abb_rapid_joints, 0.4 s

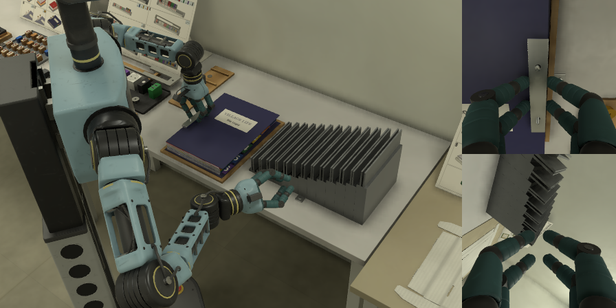R joints -9 64 -44 133 -60 -45 62, 442 -181 170, 96 23 -14, -5 65 76, 9, tips 19 -13 131, 19 13 131, -19 13 131, -19 -13 131. L joints -10 68 -15 126 57 -83 -15, 328 316 56, 1 0 -100, -59 81 -1, 19, tips 19 16 130, 19 -19 130, -19 -19 130, -19 17 131. Torso joints 750. Base. Camera 105 -1153 1211, 16 72 -67, 96 -27 -7
T_ROB_R: MoveAbsJ [-9.4,63.5,-43.9,132.5,-60.1,-45.0,62.1], vmax, fine, tool0;
T_ROB_R: g_MoveTo 9.2;
T_ROB_R: Set_thumb [18.5,-12.6,130.9];
T_ROB_R: Set_index [18.6,12.8,130.8];
T_ROB_R: Set_middle [-18.6,13.0,130.8];
T_ROB_R: Set_ring [-18.6,-12.9,131.1];
T_ROB_L: MoveAbsJ [-10.2,68.1,-15.1,126.4,57.1,-83.2,-14.7], vmax, fine, tool0;
T_ROB_L: g_MoveTo 18.6;
T_ROB_L: Set_thumb [18.6,16.2,130.3];
T_ROB_L: Set_index [18.6,-18.6,130.4];
T_ROB_L: Set_middle [-18.6,-18.8,130.4];
T_ROB_L: Set_ring [-18.6,16.5,131.0];
Set_torso [750.1];
Set_base [0.0,0.0,0.0];

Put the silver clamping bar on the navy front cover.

T_ROB_R: g_MoveTo 9.1;
T_ROB_R: Set_thumb [18.5,-12.1,130.5];
T_ROB_R: Set_index [18.6,12.2,130.8];
T_ROB_R: Set_middle [-18.6,13.1,130.8];
T_ROB_R: Set_ring [-18.6,-12.3,130.7];
T_ROB_L: MoveAbsJ [-10.1,68.0,-15.3,126.4,56.9,-83.2,-14.7], vmax, fine, tool0;
T_ROB_L: g_MoveTo 23.0;
T_ROB_L: Set_thumb [18.6,18.5,130.1];
T_ROB_L: Set_index [18.6,-21.3,130.3];
T_ROB_L: Set_middle [-18.6,-21.3,130.2];
T_ROB_L: Set_ring [-18.6,18.6,130.8];
Set_base [0.1,0.1,0.0];
